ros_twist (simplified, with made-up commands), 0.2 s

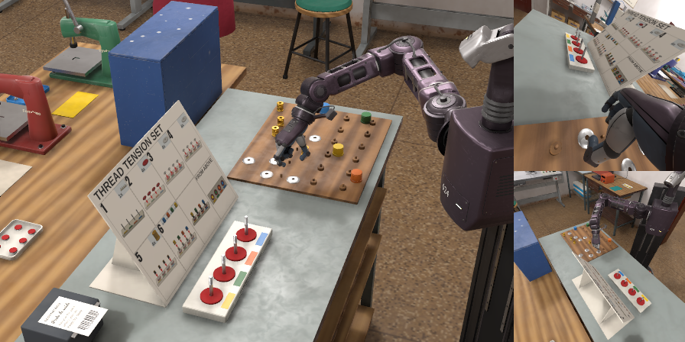R 368 -382 65, -5 20 -98, 96 28 0, 29, tips 13 11 91, 13 68 92, 5 37 63, -8 34 56, -18 33 50. Base. Camera 834 1130 1127, -19 -80 -57, -97 25 -2

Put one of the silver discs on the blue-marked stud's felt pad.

twist: {linear: {x: -0.013, y: -0.016, z: -0.023}, angular: {x: 0.00, y: 0.00, z: 0.00}}
gripper: {position: 0.029}
thumb: {thumb_x: 0.000, thumb_y: 0.000, thumb_z: 0.000}
index: {index_x: 0.000, index_y: 0.000, index_z: 0.000}
middle: {middle_x: 0.000, middle_y: 0.000, middle_z: 0.000}
ring: {ring_x: 0.000, ring_y: 0.000, ring_z: 0.000}
little: {little_x: 0.000, little_y: 0.000, little_z: 0.000}
cmd_vel: {linear: {x: 0.000, y: 0.000}, angular: {z: 0.00}}
